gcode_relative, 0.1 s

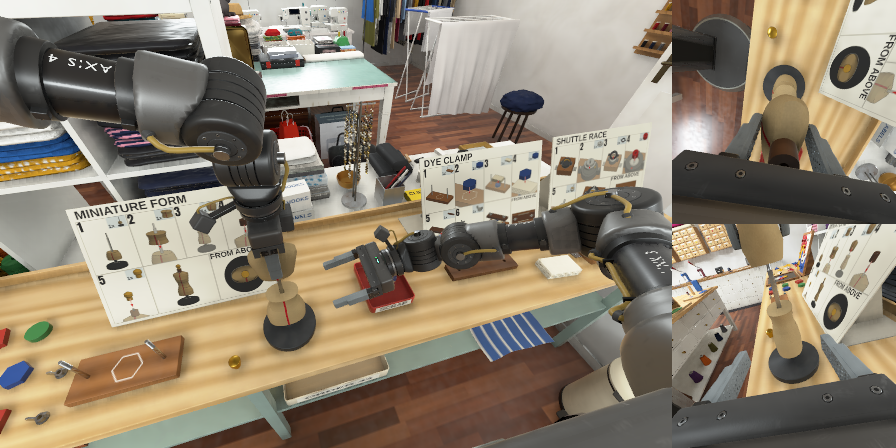R 465 -90 146, -2 97 -26, 100 2 0, 91. L 463 23 264, 0 0 -100, 100 5 0, 56. Base. Camera 130 -19 656, 70 -16 -69, -22 -97 0

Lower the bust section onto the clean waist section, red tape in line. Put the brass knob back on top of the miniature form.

T2 G91 G1 X0.9 Y-0.2 Z-2.5 A0.0 B0.0 C0.0 S45.8
